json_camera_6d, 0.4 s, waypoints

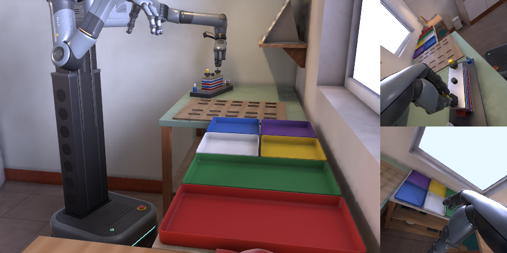R -154 -320 1236, 0 96 28, 88 13 -46, 96, tips 17 -13 122, 29 106 123, 6 107 125, -18 107 121. L 153 -349 2075, 0 96 28, 1 -28 96, 5, tips 16 -35 124, 24 -55 125, 6 -58 124, -14 -43 56. Base. Camera 1198, 0 -96 -28
{"right": {"position": [-0.154, -0.320, 1.236], "rotation": [0.475, -0.244, 0.845, 0.880, 0.133, -0.456], "gripper": 0.096, "thumb": [0.017, -0.013, 0.122], "index": [0.029, 0.106, 0.123], "middle": [0.006, 0.107, 0.125], "ring": [-0.018, 0.107, 0.121]}, "left": {"position": [0.153, -0.349, 2.075], "rotation": [-1.000, -0.006, 0.013, 0.014, -0.277, 0.961], "gripper": 0.005, "thumb": [0.016, -0.035, 0.124], "index": [0.024, -0.055, 0.125], "middle": [0.006, -0.058, 0.124], "ring": [-0.014, -0.043, 0.056]}, "base": [0.000, 0.000, 0.000]}

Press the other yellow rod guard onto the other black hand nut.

{"right": {"position": [-0.154, -0.320, 1.236], "rotation": [0.475, -0.244, 0.845, 0.880, 0.133, -0.456], "gripper": 0.096, "thumb": [0.017, -0.013, 0.122], "index": [0.029, 0.106, 0.124], "middle": [0.006, 0.107, 0.125], "ring": [-0.018, 0.107, 0.121]}, "left": {"position": [0.150, -0.346, 2.074], "rotation": [-1.000, -0.013, 0.011, 0.014, -0.283, 0.959], "gripper": 0.000, "thumb": [0.021, -0.061, 0.113], "index": [0.023, -0.040, 0.118], "middle": [0.006, -0.047, 0.119], "ring": [-0.013, -0.042, 0.057]}, "base": [0.000, 0.000, 0.000]}
